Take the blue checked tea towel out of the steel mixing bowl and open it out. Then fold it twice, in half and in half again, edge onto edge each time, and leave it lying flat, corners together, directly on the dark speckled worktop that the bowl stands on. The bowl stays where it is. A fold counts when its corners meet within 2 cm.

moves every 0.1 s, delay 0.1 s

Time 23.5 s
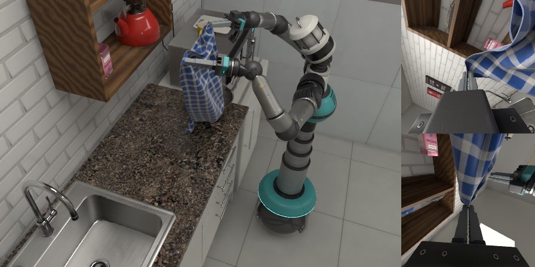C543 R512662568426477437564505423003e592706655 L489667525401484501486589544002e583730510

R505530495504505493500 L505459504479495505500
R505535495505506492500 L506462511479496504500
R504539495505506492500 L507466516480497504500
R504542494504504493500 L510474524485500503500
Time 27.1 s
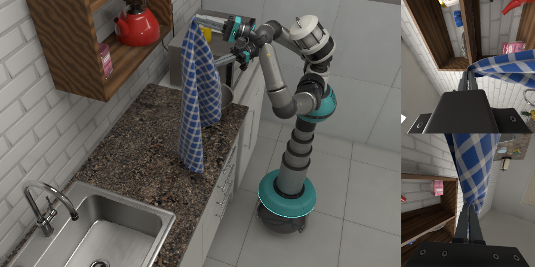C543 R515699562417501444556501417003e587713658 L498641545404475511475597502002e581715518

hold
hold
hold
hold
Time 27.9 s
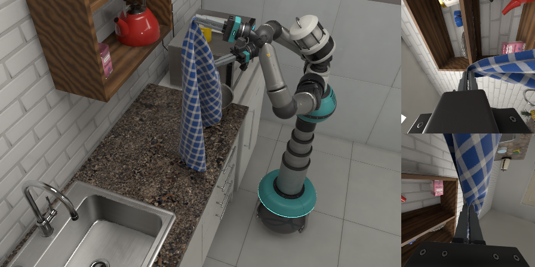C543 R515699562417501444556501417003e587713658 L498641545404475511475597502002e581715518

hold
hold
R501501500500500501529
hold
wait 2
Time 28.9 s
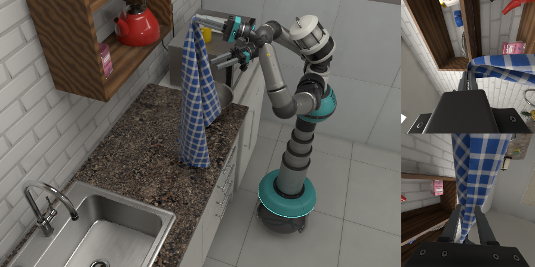C543 R516699562417501444556501417032e587714658 L498641545404474511475597502002e581715518

Re512480498
Re516475497
R501499499e517475495
Re518476493
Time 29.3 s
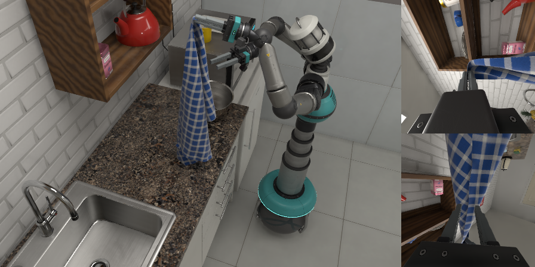C543 R515699562417500445555501417032e593704657 L498641545404474511474597502002e581715518

Re519478491
R505501503e518481496
R519503512e516485513
R529506520498499497500
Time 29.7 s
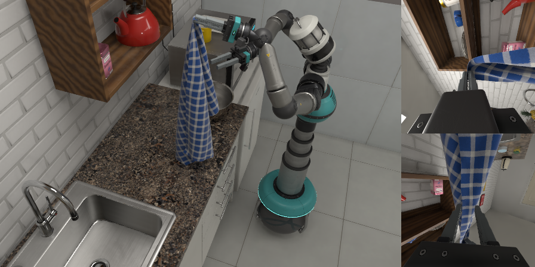C543 R517700563417500445555501417032e601696657 L498641545404474511475597502002e581715518

R527509518491497489500
R519511511483495481500
R511514504476492473500
R506515500471491467500
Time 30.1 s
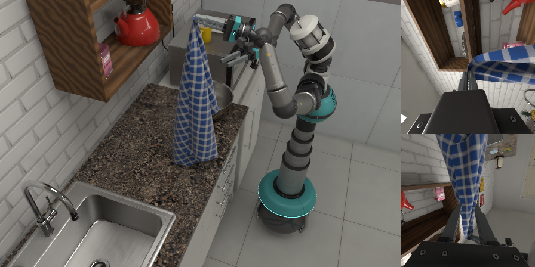C543 R528704570421507440557475422032e600699670 L498641545404474511475597502002e581715518

R504513500470491465500
R505512499470492465500e487523517
R505512499470493465500e487524515
R505512499470493464500e487527513
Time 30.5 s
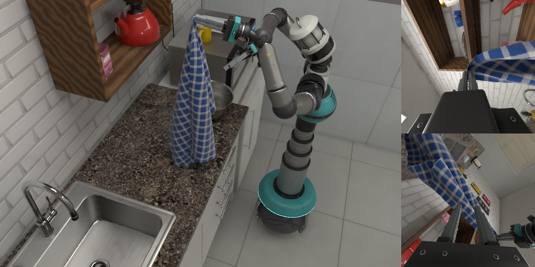C543 R530710569437514424531415458032e594709677 L498641545404474511475597502002e581715518

R504510500471493464500e487529512
R504510500471493464500e488531511
R504509500471494464500
R504509500472494463500
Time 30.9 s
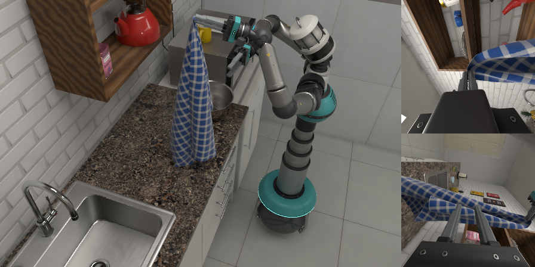C543 R532715569451509413480402501032e589723682 L498641545404475511475597502002e581715518

R504508500473494463500
R504508501473493463500e493535506
R504509501473493463500
R503508501473493463500
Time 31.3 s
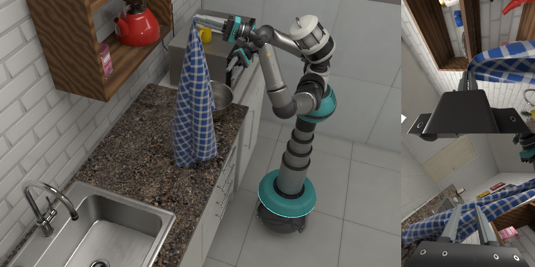C543 R534718570461498408435430529032e585738684 L498641545404474511475597502002e581715518

R503507500474493464500e497526502
R503506500476492465500e502503504 Le501500500
R503506501476492465500e504491504
R502506503475493465500
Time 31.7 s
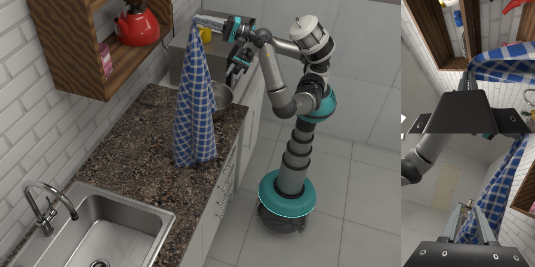C543 R535721570466481408407495536032e585742685 L498641545404474511474597502002e581715518

R501508503475492463500
R500509503474491462500
R501508502474491463500
R501508502474491463500e500527496
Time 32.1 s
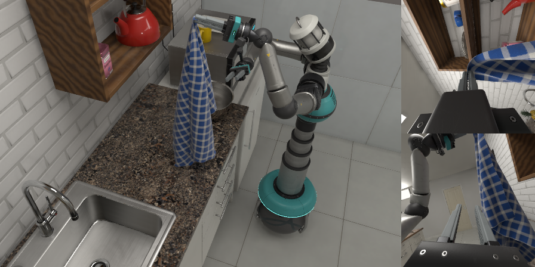C543 R535724571463468413416551518032e585754684 L498642545404475511475597502002e581715518

R501509502474491463500e501526496
R500510503474491463500e502529494
R500510503473491463500e502528491
R501511503473491462500
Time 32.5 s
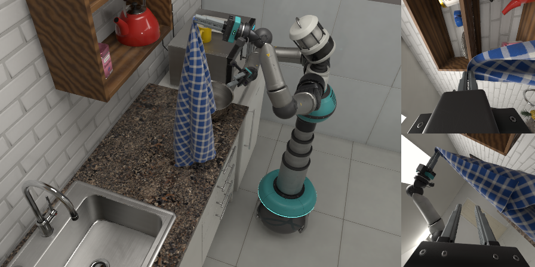C543 R535728572453459422457588480032e585765682 L498641545404474511475597502002e581715518

R500511503473492462500
R500512503473492463500
R500514504473493463500
R500515503473495463500e506525485
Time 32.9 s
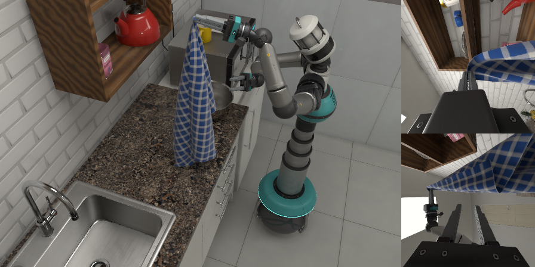C543 R536734574436462433519576438032e588778677 L498641545404474511475597502002e581715518

R500517503473497463500e506524481
R500518504472498463500e509528476
R500519504472501463500e510529470
R501519504473503465500e511526466
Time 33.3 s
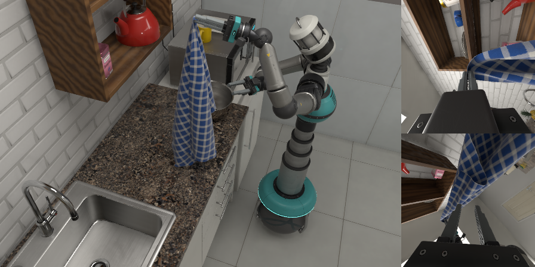C543 R535740575422475443549532419032e591789667 L498641545404474511475597502002e581715518

R501514502483502477500
R500505501494501491500
hold
hold
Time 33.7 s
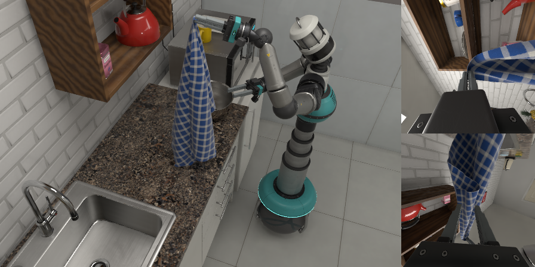C543 R536745576415487449552500415032e593793660 L498641545404474511475597502002e581715518

hold
hold
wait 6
R500500500499499501500 L500495501494499501500
R500499499499497502500 L501491503487497502500
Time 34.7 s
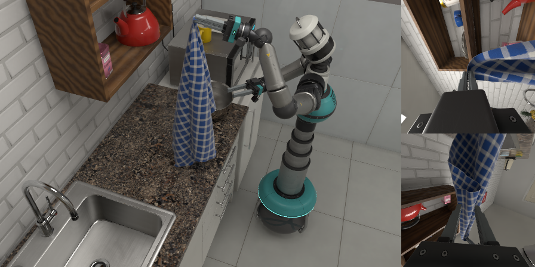C543 R536744576415486449552500415032e593793661 L498641545404474511474597501002e581715518

R500499499499496502500 L501489504485496502500e496494508
R500499498499496502500 L500490504485496503500e494495508
R500499498499497502500 L499492502485496503500
R500499498499497502500 L500492502485497503500
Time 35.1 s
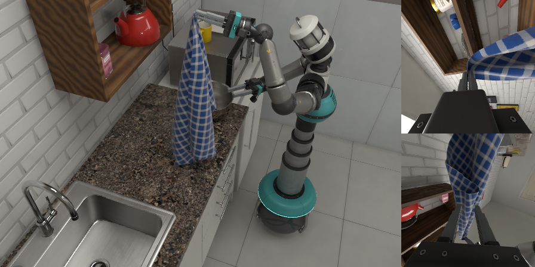C543 R536744575419483444556500417032e594794663 L498637547404474511472594478002e579712521

R500499498499497502500 L501494503484497503500
R500499499499497502500 L501496503484497502500
R500499498498497502500 L500498502484498502500
R500499498498497502500 L500499503483498503500
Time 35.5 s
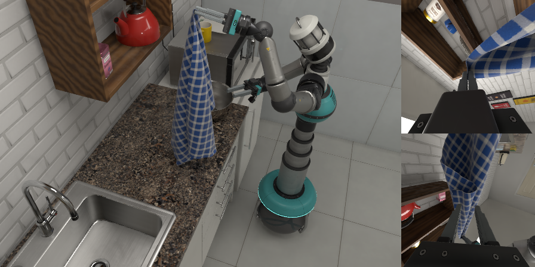C543 R536744575422479441560501420032e595794664 L498635548405473514470583453002e579711522

R500499498499497501500 L500499503483498503500
R500499499499497501500 L499500503483498502500
R500499499498497502500 L500499503483498502500
R500499498 L501499502483498503500
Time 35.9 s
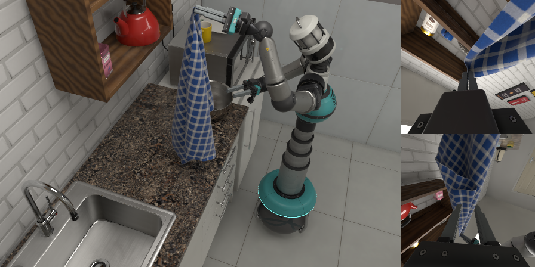C543 R536743574425476438563500423032e595795666 L498635549405474517469570435002e579710523

R500499497499498501500 L500499502483498503500
R500499497499497502500 L500500501484498503500
R500499499498497502500 L500500503484498503500
R500499499498497502500 L500500503483497503500
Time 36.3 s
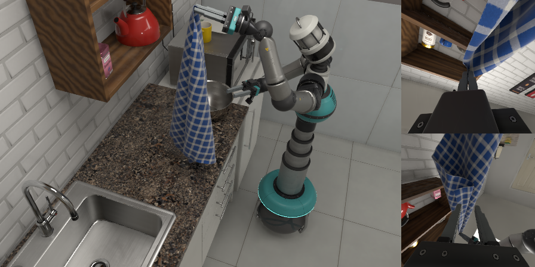C543 R536743573428473436566500425032e596795666 L498634550405475520469550419002e580710523

R500499498499497501500 L500501503483497502500
R500499498499497501500 L500502502484498502500
R500499499498497502500 L500503502486499502500
R499499499498497502500 L500505502489500501500e503500497
